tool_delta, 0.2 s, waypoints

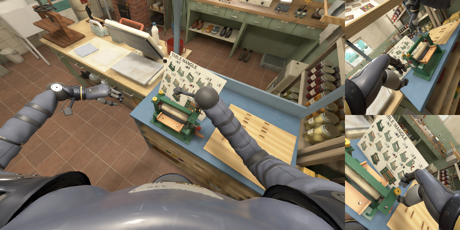R 128 500 351, -1 100 -1, 35 1 94, 28, tips 14 26 125, 24 68 125, 6 70 125, -10 43 57, -22 42 52. L -275 497 379, 41 90 15, -84 43 -32, 20, tips 15 -30 125, 24 -64 126, 7 -64 126, -10 -40 66, -22 -39 59. Base. Camera 747, 0 85 52, 100 0 0

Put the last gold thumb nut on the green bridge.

R503500471500500499508t501495500i500504501m500503501r500498506l501498505 L500500500500500500501t500501500i500500500m500500500r500500499l500500500 B500500500
